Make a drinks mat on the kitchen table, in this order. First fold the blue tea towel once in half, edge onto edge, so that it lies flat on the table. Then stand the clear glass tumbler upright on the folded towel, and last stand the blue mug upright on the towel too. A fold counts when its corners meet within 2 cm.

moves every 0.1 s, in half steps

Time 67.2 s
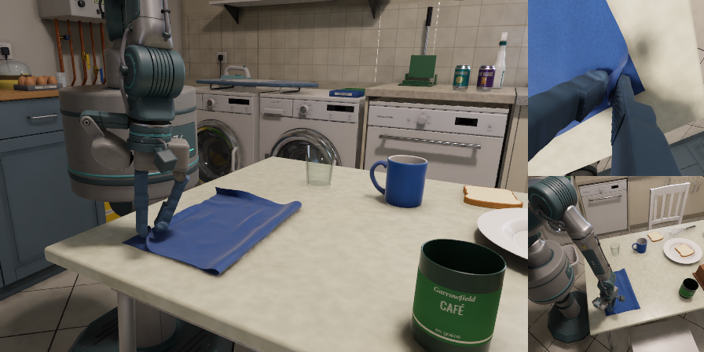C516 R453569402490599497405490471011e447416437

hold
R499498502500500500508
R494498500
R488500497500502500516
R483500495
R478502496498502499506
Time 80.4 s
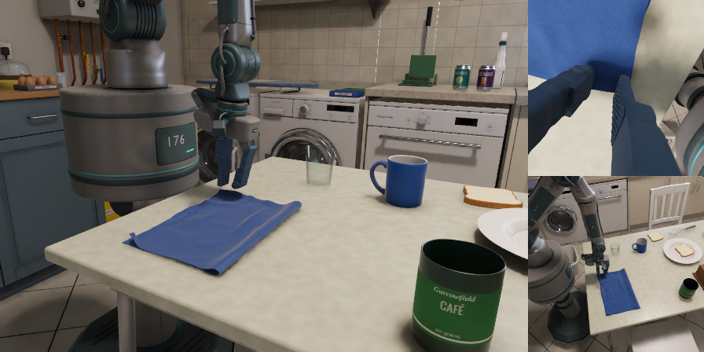C516 R480565459489599506414488550026e476407465

R504466489
R503478493
hold
R499498502
hold
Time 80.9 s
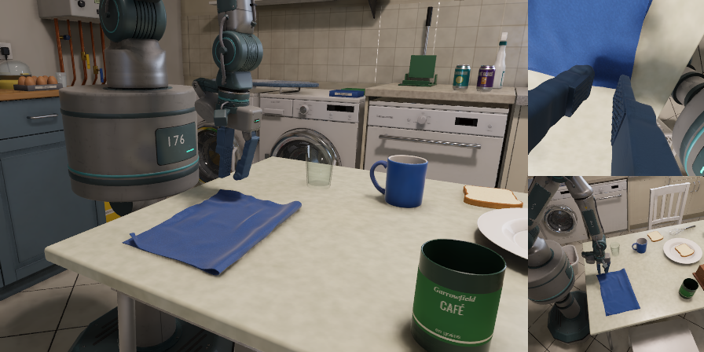C516 R481561457489599506414488550026e473404466

R500496504500500500511
R511482511
R527466519500500500531
R545452528
R559444536501500503529
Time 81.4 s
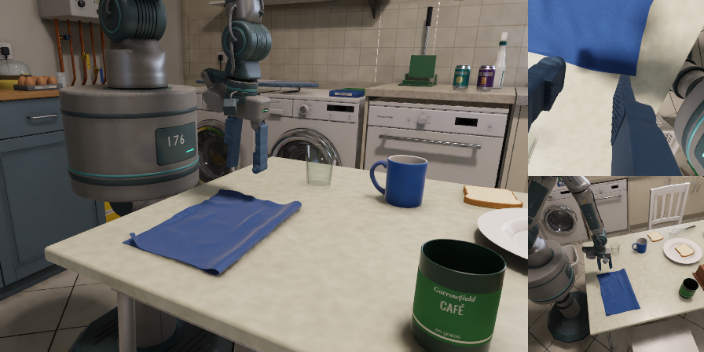C516 R487554461489599506414488550057e473399473

R567448542503500503500
R570458545503500503512
R573470548
R576480553504500501507
R576486558504500501500
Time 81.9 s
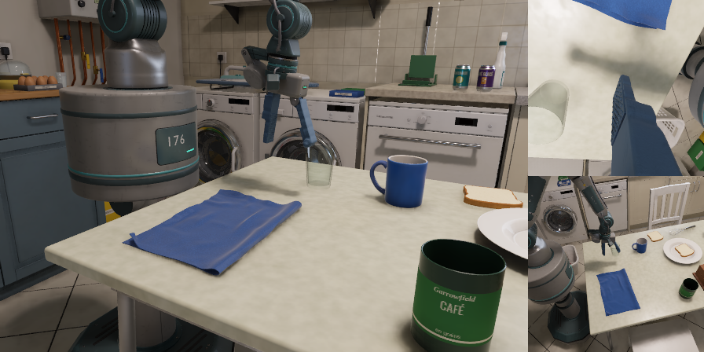C516 R507544473486599507415484550088e477396487

R572488556
R563492548502500501500
R550498537
R535510527
R521516517
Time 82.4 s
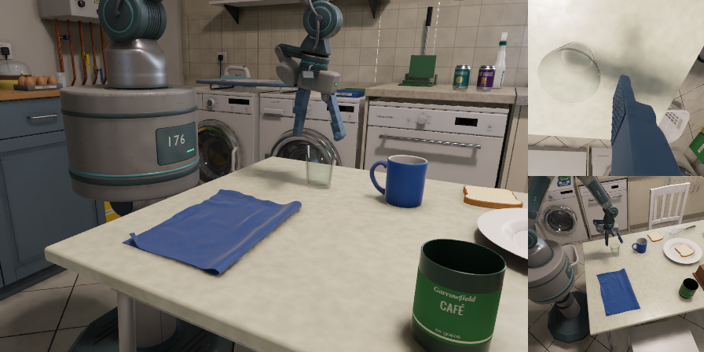C516 R523544485484598508415482550088e484399495

R510512508
hold
hold
hold
hold
